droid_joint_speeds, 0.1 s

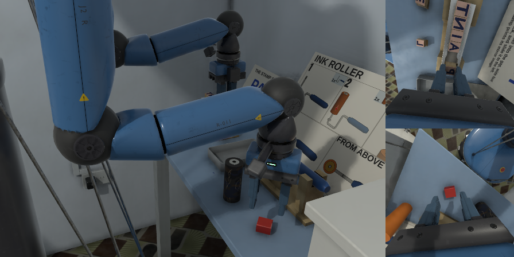R joints 7 -10 110 0 -100 -53, 370 -252 71, 0 0 -100, -72 69 0, 46. L joints -9 10 95 0 -105 -81, 490 151 112, 1 0 -100, 100 0 1, 21. Torso joints 725. Base. Camera 7 -707 526, 36 81 -46, 92 -40 1

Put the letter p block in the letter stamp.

[0.00, 0.00, 0.00, 0.00, 0.00, 0.00, 0.51, -0.03, 0.00, -0.04, -0.06, 0.00, 0.01, 0.88, 0.000, 0.000, 0.000, 0.00]
